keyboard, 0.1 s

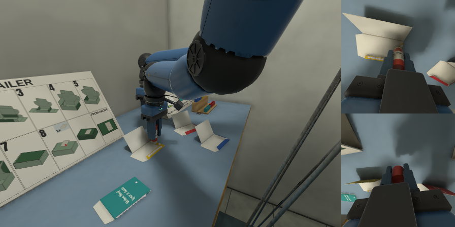R -108 249 649, -6 99 -8, 51 10 85, 26. L -65 278 521, -6 100 4, 52 0 85, 24. Base. Camera 321, -1 35 94, 100 2 0

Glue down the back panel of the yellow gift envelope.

R> x26 L> d3 s2 x24
